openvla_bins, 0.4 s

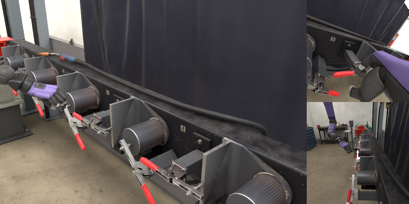R -396 15 1239, 28 76 59, 96 -25 -14, 32, tips 15 25 122, 21 71 123, 4 73 123, -12 71 120, -27 72 108. Base. Camera 1436, 0 -93 -38

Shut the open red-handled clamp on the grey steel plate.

127 117 118 127 133 133 83 128 128 128 128 128 128 128 128 128 128 128 128 128 128 128 128 128 128
